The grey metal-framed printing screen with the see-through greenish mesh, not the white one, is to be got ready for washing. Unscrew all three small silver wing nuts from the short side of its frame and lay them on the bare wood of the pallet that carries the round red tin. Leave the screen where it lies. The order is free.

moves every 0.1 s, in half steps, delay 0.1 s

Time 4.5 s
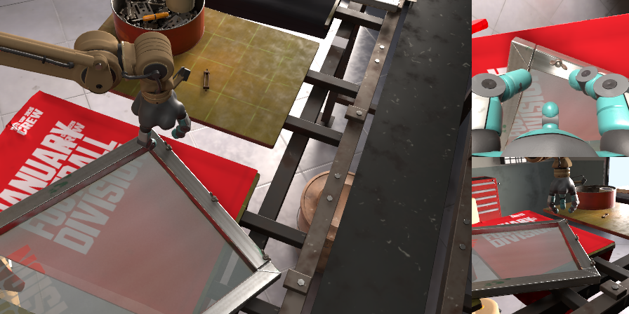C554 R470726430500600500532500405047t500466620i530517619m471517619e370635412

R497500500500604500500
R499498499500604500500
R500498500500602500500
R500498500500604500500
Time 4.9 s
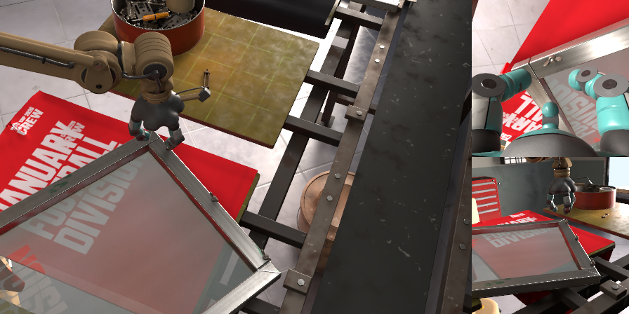C554 R470726430500600500458500409047t500466620i530517619m471517619e370635412

R500500500500596500500
R499500499500560500500
R499500499500522500500
hold
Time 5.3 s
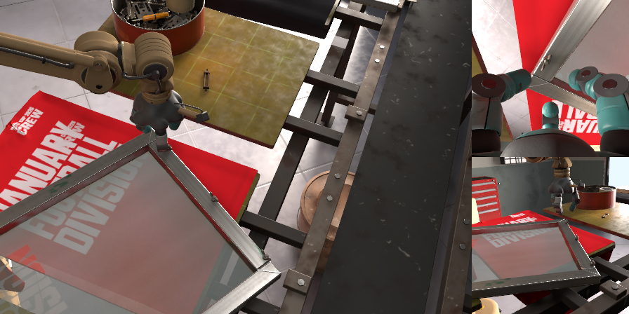C554 R470726430500600500422500437047t500466620i530517619m471517619e370635412

R499498501
R499498501500500500500
hold
R506504500t500501500i499499500m501499500
R514514500t500504498i496497498m504497498
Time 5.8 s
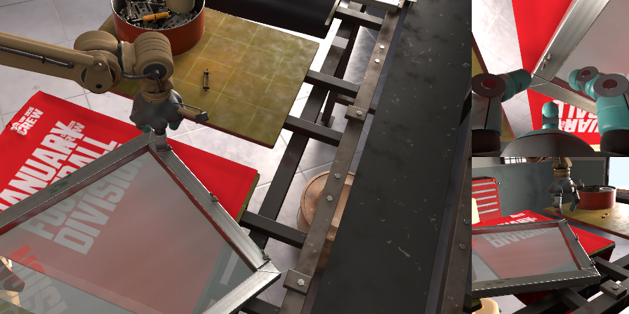C554 R469726430500600500422500438047t500466620i530517619m471517619e370635412

R518526501499498501500t500501500i499500500m501499500
R516538501t500504498i496498498m504498498
R510540501t500505498i494496497m506496497
R503532500t500499501i501500501m499501501
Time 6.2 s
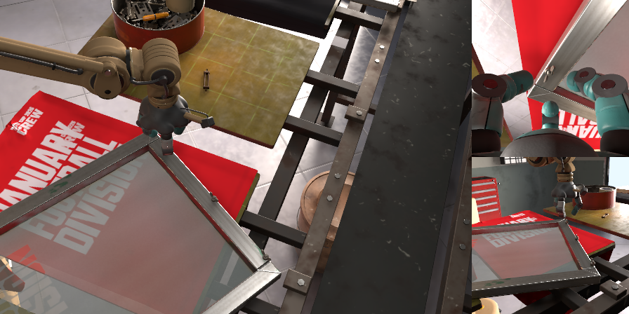C554 R473732431499600500422499437041t500468618i527516618m474515618e375642413

R500518500
Rt500497502
hold
hold
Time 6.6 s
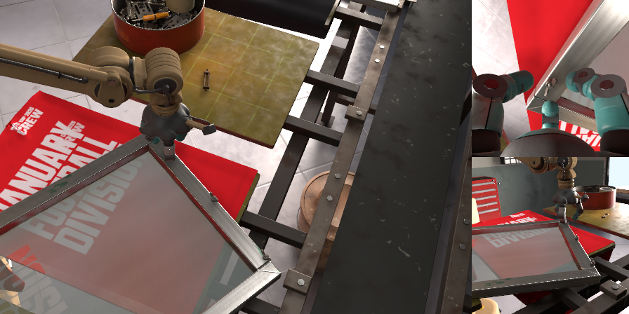C554 R473736431499600500422499437043t500467620i528516619m473516619e375643413

R499500499t500504500i497498500m503498500
R499502499t500507500i494497500m506497500
Rt500510500i491495500m509495500
R500502500t500511500i490494503m510494503
R500502500t500507499i490494502m510494502
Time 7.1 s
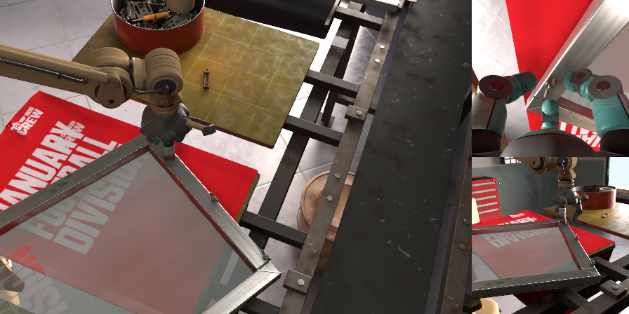C554 R473736430499600500422499437031t500475620i523513620m477513620e375643413

R500502500500500497500t500505498i494496496m507496496
R499502499t500502500i497498499m503498499
Rt500503500i498499499m502499499
R500502500t500502499i495497498m505497498
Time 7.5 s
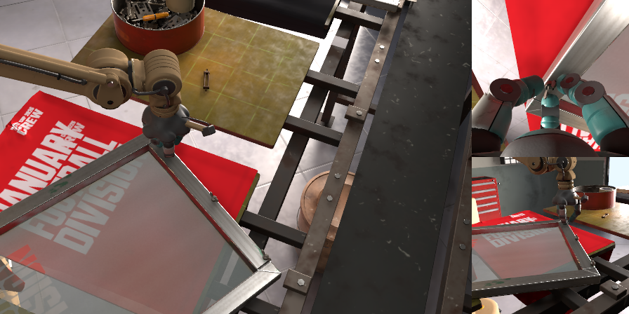C554 R473737430501600500422500437018t500481619i517510621m483510621e375643413

R500502500500494500500t500505497i490494495m510494495
R500502500500456500500t500506495i488493492m512493492
R501500501500416500500
R500498503500394500500i490494495m507496496
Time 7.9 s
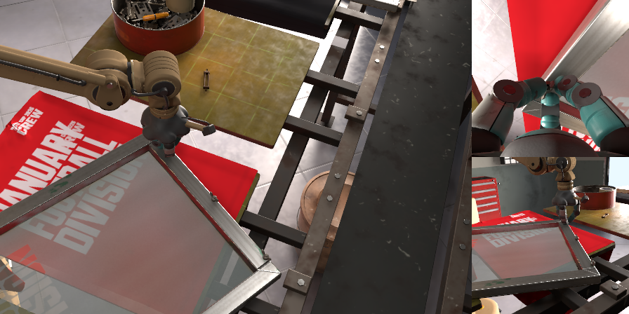C554 R473737430501600500431500428008t500485617i513508620m489506619e375643413

R500498503500390500500m502499500
R500500500500390500500i491494495m499500502
R500500500499390501500t500504498i496497497
R499500499499390501500t500504498i495497496m501499499
